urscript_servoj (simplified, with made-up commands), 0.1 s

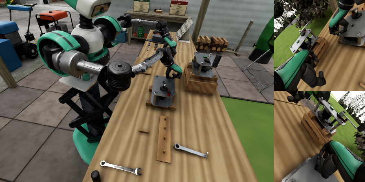R joints 92 5 -88 81 59 -64 47, 522 164 959, 0 0 -100, 82 57 0, 3, tips 18 34 106, 18 59 107, 6 44 76, -10 41 68, -21 40 61. L joints 77 97 -65 118 94 -57 1, 445 375 1023, 0 0 -100, -94 34 0, 21, tips 17 -22 107, 17 -72 108, 6 -44 74, -10 -40 66, -22 -39 59. Torso joints 256. Base. Camera 547 -632 1447, -24 74 -62, 93 35 5
right: servoj([1.6001, 0.0902, -1.5355, 1.4116, 1.0315, -1.1132, 0.8144])
right: rq_move(248)
right: set_thumb([0.018, 0.034, 0.106])
right: set_index([0.018, 0.059, 0.107])
right: set_middle([0.006, 0.044, 0.076])
right: set_ring([-0.010, 0.041, 0.068])
right: set_little([-0.021, 0.040, 0.061])
left: servoj([1.3524, 1.7004, -1.1361, 2.0530, 1.6465, -0.9973, 0.0167])
left: rq_move(199)
left: set_thumb([0.017, -0.022, 0.107])
left: set_index([0.017, -0.072, 0.108])
left: set_middle([0.006, -0.044, 0.074])
left: set_ring([-0.010, -0.040, 0.066])
left: set_little([-0.022, -0.039, 0.059])
set_torso([0.256])
set_base([0.000, 0.000, 0.0000])

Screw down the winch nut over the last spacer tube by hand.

right: servoj([1.6004, 0.0883, -1.5358, 1.4099, 1.0314, -1.1138, 0.8148])
right: rq_move(224)
right: set_thumb([0.019, 0.028, 0.106])
right: set_index([0.018, 0.066, 0.107])
right: set_middle([0.006, 0.044, 0.075])
right: set_ring([-0.010, 0.041, 0.067])
left: rq_move(200)
left: set_index([0.016, -0.072, 0.108])
left: set_little([-0.021, -0.039, 0.059])
set_base([0.000, 0.000, -0.0001])
